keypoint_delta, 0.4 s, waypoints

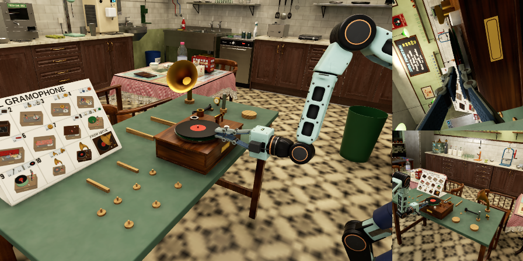R 102 406 854, -83 6 56, 5 100 -3, 7. Base. Camera 530, 1 42 91, 100 -3 0

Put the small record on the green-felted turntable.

R507499494501496501501505501 B500500500
